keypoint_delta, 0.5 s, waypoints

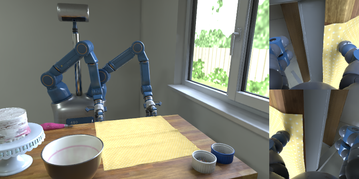R -217 487 1141, 18 73 -65, -19 68 71, 82, tips 0 -53 115, 16 51 118, -15 52 118. L 128 488 1238, 18 73 -66, 19 -69 -70, 82, tips 0 53 116, 15 -52 118, -15 -52 118. Camera 469, 0 23 97, 100 -1 0

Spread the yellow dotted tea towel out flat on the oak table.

R509487469496513513501491491t500510501i500493500m500494500 L508487471497514513503490492t500491500i500508500m500508500
